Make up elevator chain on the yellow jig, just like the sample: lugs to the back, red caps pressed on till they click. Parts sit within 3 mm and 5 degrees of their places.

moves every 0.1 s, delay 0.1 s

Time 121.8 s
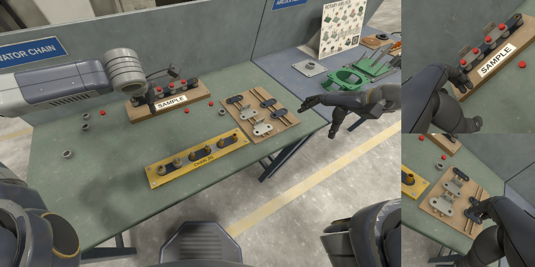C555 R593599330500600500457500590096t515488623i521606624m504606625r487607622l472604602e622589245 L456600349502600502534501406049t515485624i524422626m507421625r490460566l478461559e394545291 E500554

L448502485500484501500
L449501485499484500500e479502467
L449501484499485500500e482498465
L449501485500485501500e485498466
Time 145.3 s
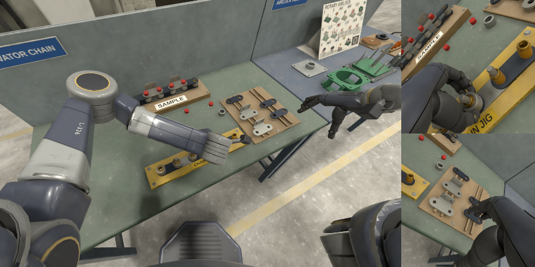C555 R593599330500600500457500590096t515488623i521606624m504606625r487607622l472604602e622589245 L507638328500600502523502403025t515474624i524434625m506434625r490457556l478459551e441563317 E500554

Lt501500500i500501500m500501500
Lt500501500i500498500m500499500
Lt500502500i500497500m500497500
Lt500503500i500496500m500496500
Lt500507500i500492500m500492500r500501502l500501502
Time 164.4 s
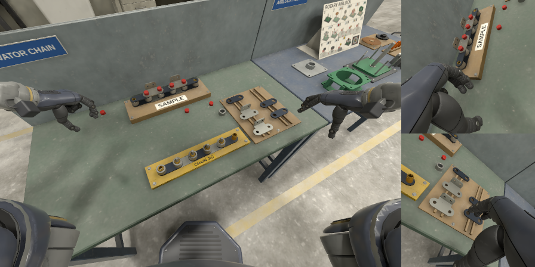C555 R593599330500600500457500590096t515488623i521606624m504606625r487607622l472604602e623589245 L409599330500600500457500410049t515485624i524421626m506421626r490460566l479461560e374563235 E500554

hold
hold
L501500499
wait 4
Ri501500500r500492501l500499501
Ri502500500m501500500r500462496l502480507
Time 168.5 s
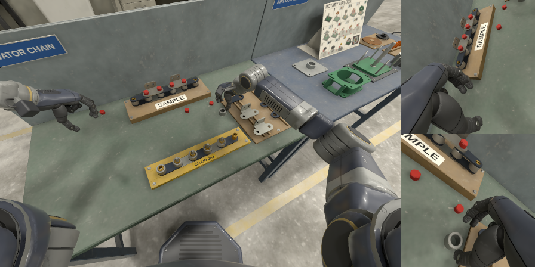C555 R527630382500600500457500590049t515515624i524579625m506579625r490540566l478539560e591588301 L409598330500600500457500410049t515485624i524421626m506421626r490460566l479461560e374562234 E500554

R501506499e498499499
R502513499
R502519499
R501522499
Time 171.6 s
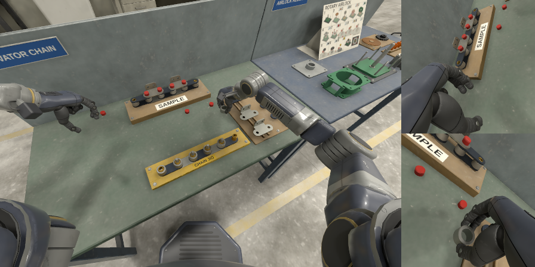C555 R528632377500600500457500590026t515525624i524567626m506566625r490540559l479539554e593592298 L409600330500600500457500410049t515485624i524421626m506421626r490460566l479461560e374563234 E500554

R510487459t502525492m500489496e521505479
R512493453l500501499e522509473
R512498451r500501499l500501499e521511470
R511501454e518512470
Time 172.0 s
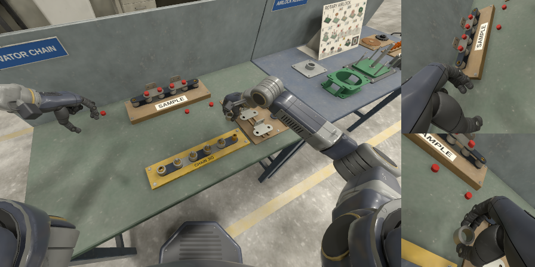C555 R533627360500600501457499590026t515525624i524567626m506566625r490541557l478540552e602593289 L409600330500600500457500410049t515485624i524421626m506421626r490460566l479461560e374563234 E500554

R510503460e513511472
R507504470r499501499l500501499e509508478
R505506480
R503505488
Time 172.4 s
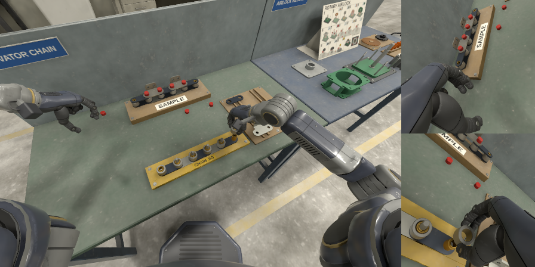C555 R536629345500600501457499590026t515526624i524567626m506566625r490542556l478542551e609598276 L409600330500600500457500410049t515485624i524421626m506421626r490460566l479461560e374563234 E500554

hold
hold
hold
R500500499499499501500
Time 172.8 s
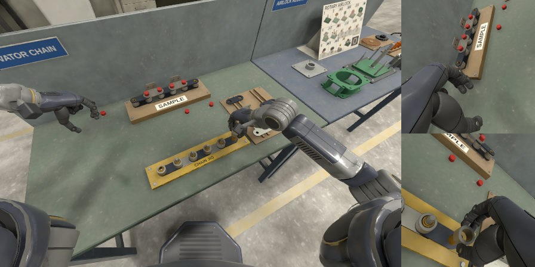C555 R537630343500600500457500590026t515526624i524567626m506566625r490542556l478542551e609599274 L409600330500600500457500410049t515485624i524421626m506421626r490460566l479461560e374563234 E500554

R501500498499500502500
R501500498500500502500
R501501498500500502500
R501504499
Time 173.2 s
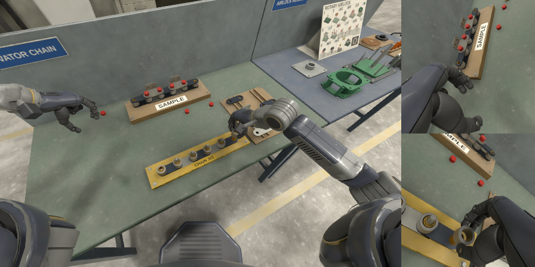C555 R537630342497600499456500590026t515526624i524567626m506566625r490542556l478542551e609600272 L409600330500600500457500410049t515485624i524421626m506421626r490460566l479461560e374563234 E500554

R500509499
R500513499
R501514499
R501512499
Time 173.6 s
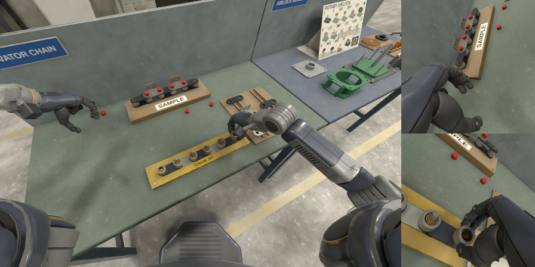C555 R537636342497600499456500590026t515526624i524567626m506566625r490542556l478542551e609603270 L409600330500600500457500410049t515485624i524421626m506421626r490460566l479461560e374563234 E500554

R500509499
hold
R501501499
hold
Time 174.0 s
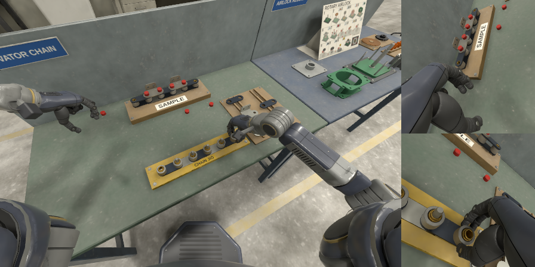C555 R537638343497600499456500590026t515526624i523567626m506566625r490542556l478542551e608604269 L409600330500600500457500410049t515485624i524421626m506421626r490460566l479461560e374563234 E500554

hold
Rt502519495i499489497m500492497r500501500
Rt501506499i500496499m500497499r500501500
Rt500499500i500501500m500501500r500499500
Rt500498500i499502500m500502500r500499500
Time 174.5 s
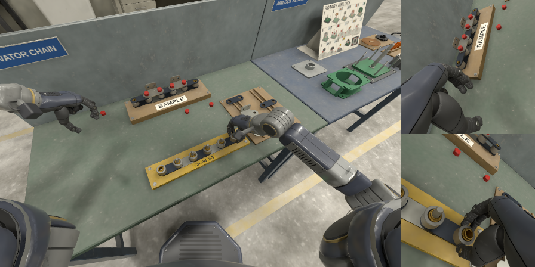C555 R537638343497600499456500590026t515525624i524567626m506566625r490543556l478542551e608604269 L409600330500600500457500410049t515485624i524421626m506421626r490460566l479461560e374563234 E500554

Rt500497500i499503500m500503500
Rt500496500i500504500m500504500
Rt500491500i500511500m500510500r500500503l500498504
Rt500493500i500509499r500499503l500499503
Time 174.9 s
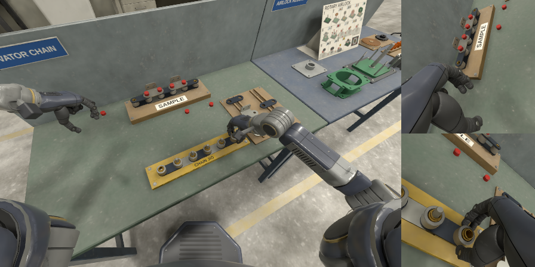C555 R537638343497600499456500590033t515522624i523570626m506570625r490542556l478542551e608604269 L409600330500600500457500410049t515485624i524421626m506421626r490460566l479461560e374563234 E500554

Rr500499507l501498506
Rl501499502
Rl500500502
Rr500500502l500500502
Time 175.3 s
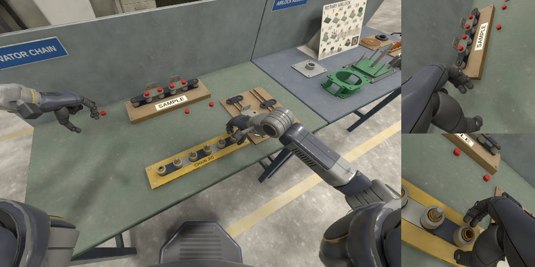C555 R537638343497600499456500590049t515515624i523579625m506578625r490541562l478540556e608604269 L409600330500600500457500410049t515485624i524421626m506421626r490460566l479461560e374563234 E500554

Rr500500502
Ri500499500r500500502
R500499499l501500502
R500495499
R501489499
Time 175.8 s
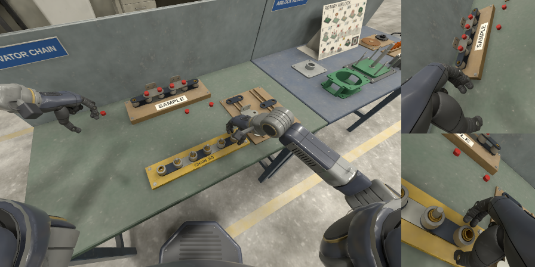C555 R537638343497600499456500590049t515514624i523579625m506579625r490541565l479539559e608604269 L409600330500600500457500410049t515485624i524421626m506421626r490460566l479461560e374563234 E500554

R501481499
R500474499e505487511
R500471499e505484513
R500473499e504486512
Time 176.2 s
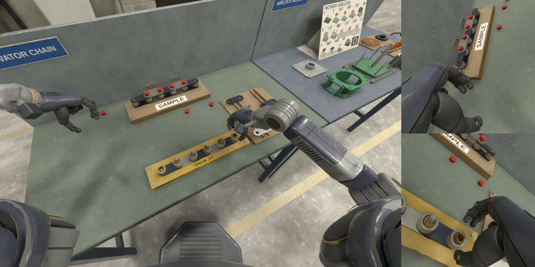C555 R537627343497600499456500590049t515514624i523578625m506579625r490541566l479540559e610599274 L409600330500600500457500410049t515485624i524421626m506421626r490460566l479461560e374563234 E500554

R500479499e503489509
R500486498
R501493499
R501498499
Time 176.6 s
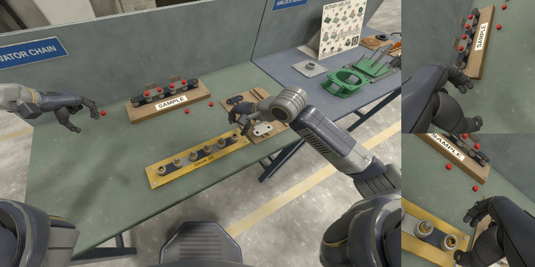C555 R537621342497600499456500590049t515514624i523578625m506579625r490541566l479540559e611595276 L409600330500600500457500410049t515485624i524421626m506421626r490460566l479461560e374563234 E500554

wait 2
Ri500502501
Rt500494501i498508502m499491497
Rt500484501i495518501m499474480
Rt500477499i494520499m500467461
Rt501480498i494518497m501477456
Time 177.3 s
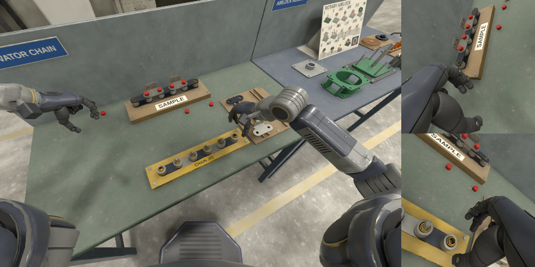C555 R537621342497600499456500590057t514504626i520592627m505559613r490541566l479540559e611595276 L409600330500600500457500410049t515485624i524421626m506421626r490460566l479461560e374563234 E500554

Rm501491471
hold
Rm500500496
Rm500500498
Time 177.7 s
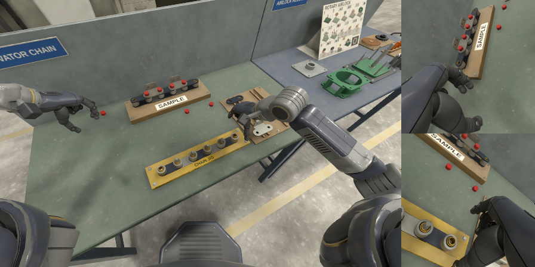C555 R537621342497600499456500590071t515488623i515605624m506544576r490541566l479540559e611595276 L409600330500600500457500410049t515485624i524421626m506421626r490460566l479461560e374563234 E500554

R501497502t500507501i500492501
R502494507t500516501i500489501
R503493516i500486501
R504494527t500512500i500486500
R506495538500499500500t499513500i499486500
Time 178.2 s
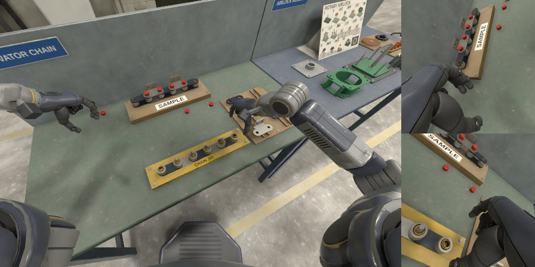C555 R537619346497600499456500590052t516502624i515594625m506544574r490541566l479540559e610594279 L409600330500600500457500410049t515485624i524421626m506421626r490460566l479461560e374563235 E500554

R507497545t500506500i500496500e490486524
R507498549501499499500t500514499i500490500m500500498r500500499l500500499e487484526
R507498551t500499500i500499500m501500500r500500501l500499500e484486526
R508500551t500509499i500489499m500500499r500500499l500500499e480487527
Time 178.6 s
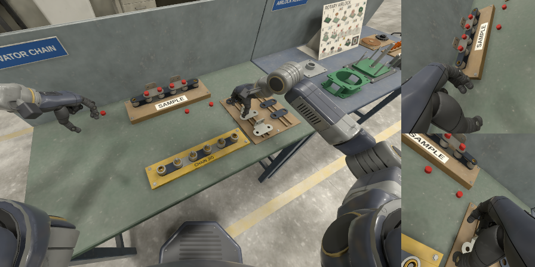C555 R540618366498600498455501589035t515513624i515582625m506544574r490541565l479540559e605588289 L409600330500600500457500410049t515485624i524421626m506421626r490460566l479461560e374563234 E500554

R508502551501500499500t500498500i500501500m500500501r500500501l500500501e477488526
R508504550e474487526
R507509547501499499500
R507514540
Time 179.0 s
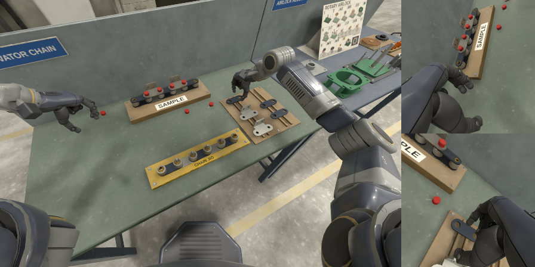C555 R543619388499600498455501589030t515516624i515578625m506544574r490541566l478539559e595582301 L409600330500600500457500410049t515485624i524421626m506421626r490460566l479461560e374563234 E500554

R505519530
R504521518
R503519508
R502513502
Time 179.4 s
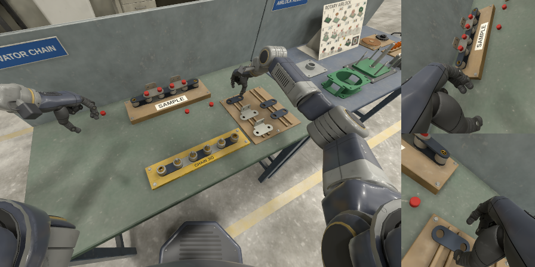C555 R545628403500600498454501589032t515514624i515579625m506544574r490541566l478539560e583581308 L409600330500600500457500410049t515485624i524421626m506421626r490460566l479461560e375563234 E500554

R501505499
hold
hold
hold
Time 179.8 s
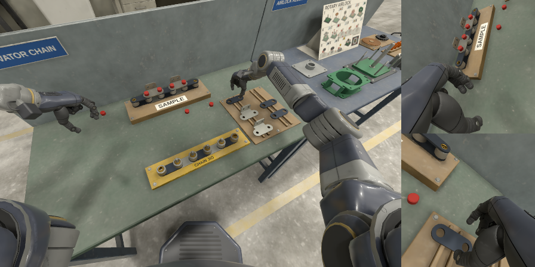C555 R545630403500600499454501589032t515514624i515579625m506544574r490541566l478539560e583582308 L409600330500600500457500410049t515485624i524421626m506421626r490460566l479461560e374563234 E500554

R501506499501500500500
R500513498
R500519498
R500521498501501499500
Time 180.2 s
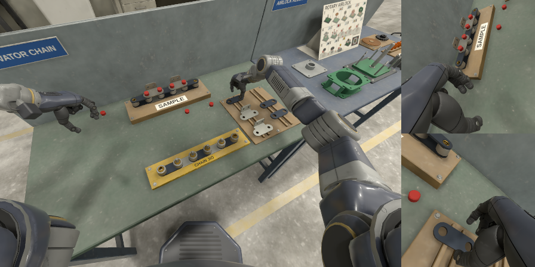C555 R545634403500600500454500589032t515514624i515579625m506544574r490541566l478539560e583584307 L409600330500600500457500410049t515485624i524421626m506421626r490460566l479461560e374563234 E500554

R500518498
R500512499
R501506499
hold
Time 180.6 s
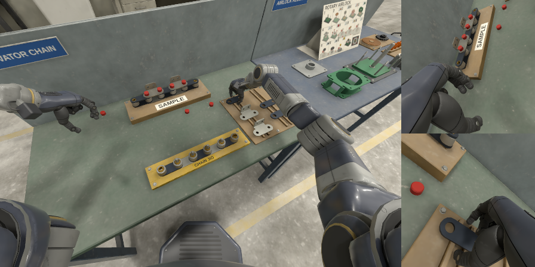C555 R545641403501600500454500589032t515514624i515579625m506544574r490541566l478539560e581587306 L409600330500600500457500410049t515485624i524421626m506421626r490460566l479461560e374563234 E500554

hold
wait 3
Rt500505500i500495500
hold
Rt500505500i500495500
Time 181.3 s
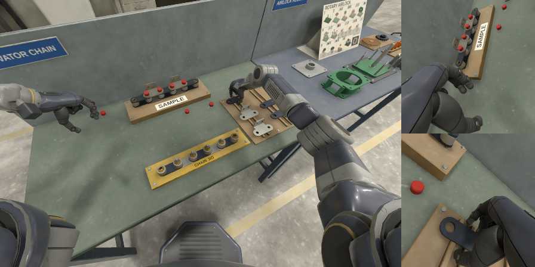C555 R545641403501600500455500589029t515516624i515577625m506544574r490541566l478539560e581587306 L409600330500600500457500410049t515485624i524421626m506421626r490460566l479461560e374563234 E500554

Rt500504500i500495500
Rt500503500i500495500
Rt500503500i500495500
Rt500503500i500495500
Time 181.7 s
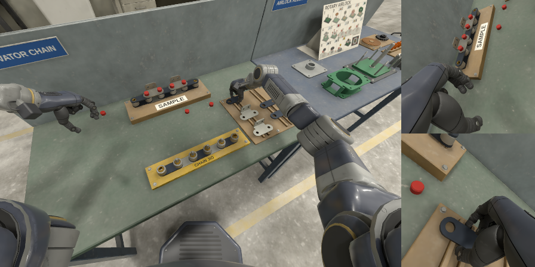C555 R545641403501600500455500589021t515521624i515571625m506544574r490541566l478539560e581587306 L409600330500600500457500410049t515485624i524421626m506421626r490460566l479461560e374563234 E500554

Rt500504500i500498500
Rt500503499i500497499
Rt500507499i501492498m500500497r500500498l501500498
Rt500510498i501488497r500500497
Ri501489498m500500497l501500497
Rt501511498i501489498m500500497r500500497
Rm500500497r500500497l501500497
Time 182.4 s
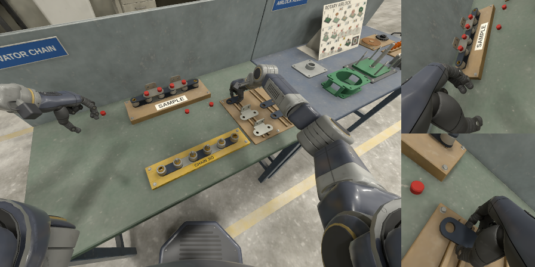C555 R545641403501600500455500589019t515522624i515569625m506544571r490541563l479539557e581587306 L409600330500600500457500410049t515485624i524421626m506421626r490460566l479461560e374563234 E500554

Rm500500497
Rm500500497r500500497l500500498
Rm500500497l500500498
R501496498
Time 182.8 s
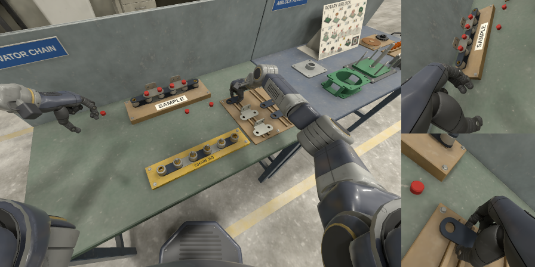C555 R545641403501600500455500589019t515523624i515569625m506544567r490540560l479539554e581587306 L409600330500600500457500410049t515485624i524421626m506421626r490460566l479461560e374563234 E500554

R500490498t501510498i501491498m500500497r500501497l500501498
R499481497t500509498e505490502 L501499499
R496474493m500501498e509488501
R492471487m500501498r500501499l500501499
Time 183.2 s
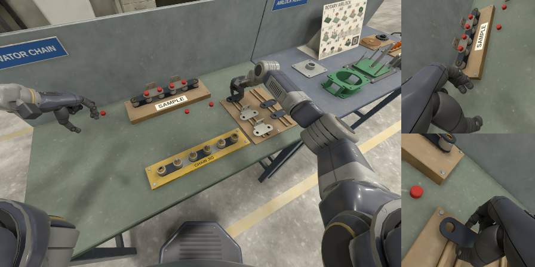C555 R544634402501600501455500589019t515522624i515569625m506544564r490541557l479540552e584584306 L409600330500600500457500410049t515485624i524421626m506421626r490460566l479461560e374563234 E500554

R487472481i501492498m500501499
R481476474l500501499
R475482467r499501499
R471488462
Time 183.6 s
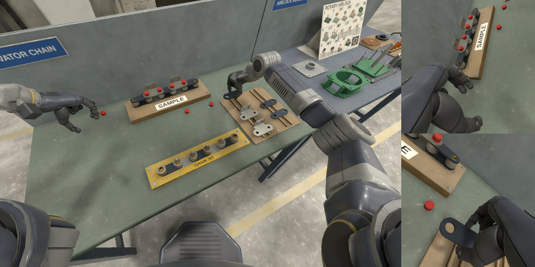C555 R537625393501600501455500589019t515523624i515569625m506545563r490542557l478541551e589583304 L409600330500600500457500410049t515485624i524421626m506421626r490460566l479461560e374563234 E500554

R470493460499499501500e508504493
R469497459e506503495
R469498458
R469499458
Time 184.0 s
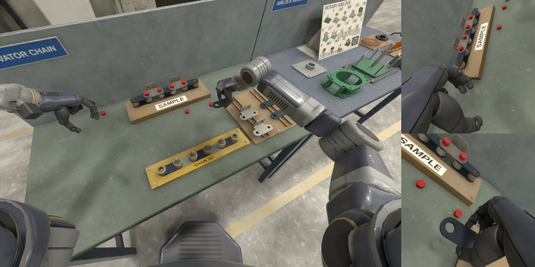C555 R524622376500600501454500589019t515523624i515569625m506545563r490542556l478542551e593585301 L409600330500600500457500410049t515485624i524421626m506421626r490460566l479461560e374563234 E500554

R469500459
R469499459e494504502
R469499459t501508499e491503504
R469499459e487504506
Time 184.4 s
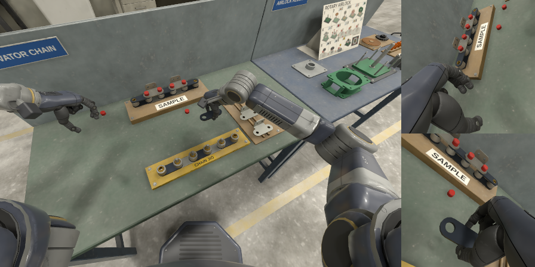C555 R508622356500600500454500589019t515523624i515569625m506545563r490542556l478542551e591589301 L409600330500600500457500410049t515485624i524421626m506421626r490460566l479461560e374563234 E500554

R469500458e484504508
R469500458e481504509
R469499459e477503510
R469499459e473503510
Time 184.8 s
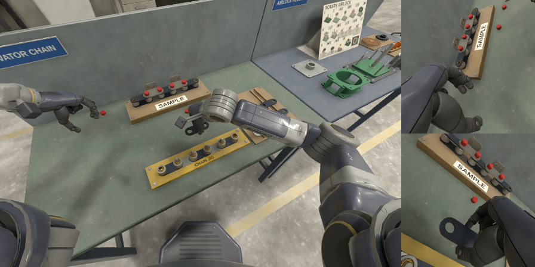C555 R496622340500600500454500589020t515522624i515569625m506545563r490542556l478542551e585590303 L409599330500600500457500410049t515485624i524421626m506421626r490460566l479461560e374563234 E500554

R469500459e470503510
R470501459e467502510
R470502459e464504508
R473504464e466504505
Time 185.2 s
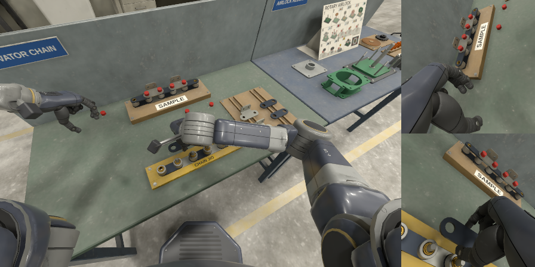C555 R482623322500600500454500589020t515522624i515569625m506545563r490542556l478542551e572591308 L409600330500600500457500410049t515485624i524421626m506421626r490460566l479461560e375563234 E500554

R478507470e472503503
R485509478
R492509487
R497507494
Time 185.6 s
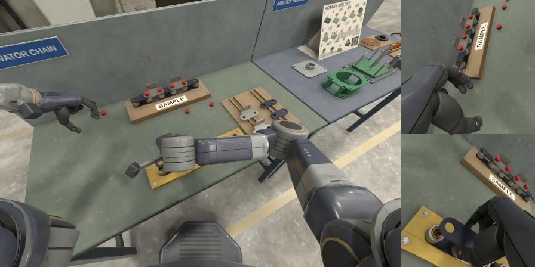C555 R473626311500600500454500589020t515522624i515569625m506545563r490542556l478542551e560593309 L410600330500600500457500410049t515485624i524421626m506421626r490460566l479461560e375563235 E500554

hold
hold
hold
hold
R501500499500500501500
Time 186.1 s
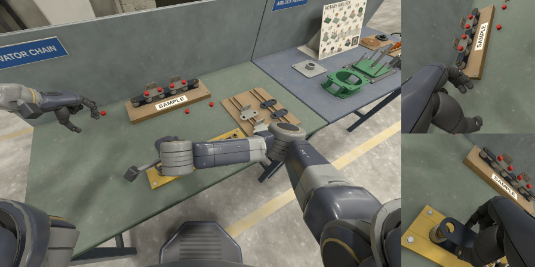C555 R473628310500600500454500589020t515522624i515569625m506545563r490542556l478542551e559595308 L410600330500600500457500410049t515485624i524421626m506421626r490460566l479461560e375563234 E500554

R501501498
R501504498
R501507499
R501510499500501500500
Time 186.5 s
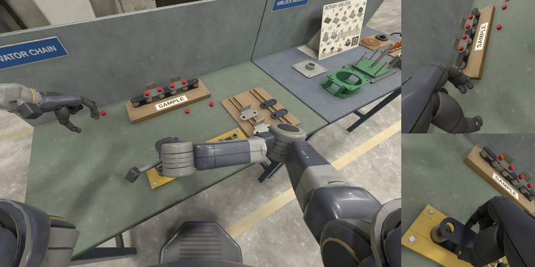C555 R473629310499600500454500589020t515522624i515569625m506545563r490542556l478542551e559595308 L410600330500600500457500410049t515485624i524421626m506421626r490460566l479461560e375563234 E500554

R501511499
R501510499
R501507499
hold
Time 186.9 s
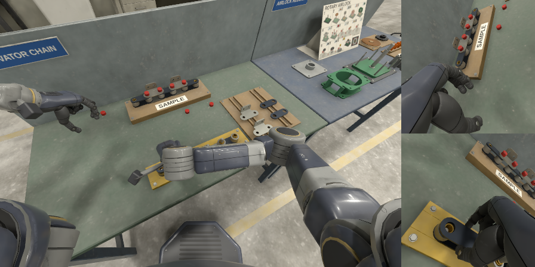C555 R473635310499600500455500589020t515522624i515569625m506545563r490542556l478542551e560598306 L410600330500600500457500410049t515485624i524421626m506421626r490460566l479461560e375563234 E500554

hold
hold
hold
hold
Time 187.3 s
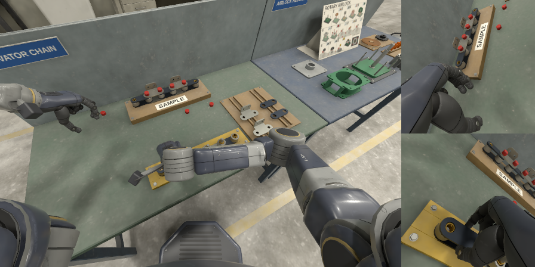C555 R473635310499600500455500589020t515522624i515569625m506545563r490542556l478542551e560598306 L410600330500600500457500410049t515485624i524421626m506421626r490460566l479461560e375563234 E500554

R502499499
hold
hold
hold
Rt500504499i500496499
